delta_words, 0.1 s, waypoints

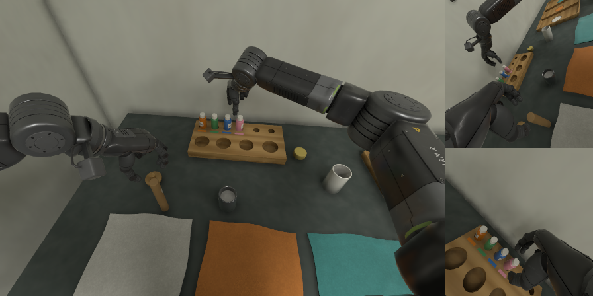R 43 426 581, 0 100 1, -12 -1 99, 46, tips 15 16 124, 24 77 125, 6 77 126, -10 40 66, -22 39 59. L -171 390 282, 1 100 0, -72 0 -69, 47, tips 15 -16 124, 24 -78 125, 6 -78 126, -10 -40 66, -21 -39 60. Base. Head -11 46. Camera 591, 1 74 67, 100 -1 0

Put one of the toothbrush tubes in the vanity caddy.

R right 33 up 24 near 56 ccw 4 close 1t499499500i500499500m500500500r500500500l500500500 L down 9 near 1 tipaway 0 open 1t500501500i500500500m500500500r500500500l500500500 B500500500 E502500
